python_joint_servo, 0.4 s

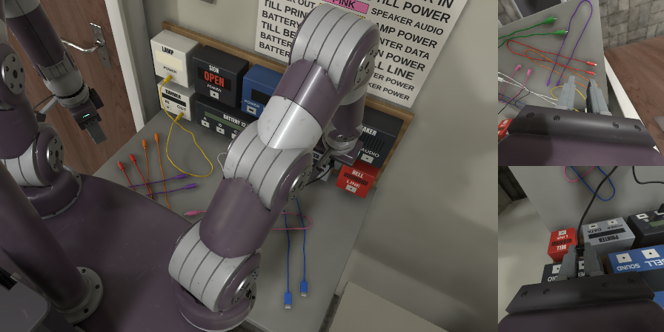R joints 9 41 -7 121 -127 -5 119, 508 -248 197, 38 0 -92, 1 100 1, 16. L joints 31 2 25 138 34 12 -89, 271 286 208, 13 -6 -99, 43 90 0, 25. Torso joints 777. Base. Camera -130 -312 896, 57 26 -78, 48 -88 6
right.servo_j([0.164, 0.708, -0.123, 2.116, -2.213, -0.084, 2.081])
right.gripper.move(0.016)
left.servo_j([0.547, 0.044, 0.444, 2.401, 0.589, 0.211, -1.562])
left.gripper.move(0.025)
torso.move(0.777)
base.move(0.000, 0.000, 0.000)

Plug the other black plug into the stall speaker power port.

right.servo_j([0.148, 0.793, -0.199, 2.053, -2.636, -0.118, 2.509])
right.gripper.move(0.000)
left.servo_j([0.547, 0.041, 0.444, 2.403, 0.589, 0.210, -1.562])
